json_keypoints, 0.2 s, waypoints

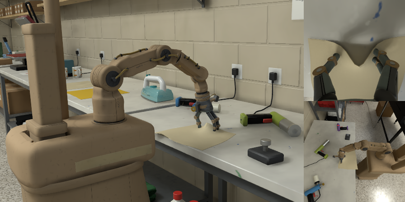R 512 25 15, 17 0 -98, 17 -98 3, 71, tips 0 -41 123, 10 45 123, -10 44 123. Camera -465 -1129 445, 51 83 -20, 85 -53 -4
{"arm": {"points": [491.5, 24.4, 133.6, 504.4, 69.6, 14.2, 520.1, -19.7, 16.6], "thumb": [0.0, -40.9, 122.5], "index": [9.7, 44.5, 122.8], "middle": [-9.7, 43.9, 123.1]}}

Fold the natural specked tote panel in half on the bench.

{"arm": {"points": [491.5, 24.6, 130.8, 502.7, 77.3, 11.0, 521.3, -27.8, 14.1], "thumb": [0.0, -50.7, 122.0], "index": [9.7, 46.6, 123.3], "middle": [-9.7, 52.5, 121.7]}}
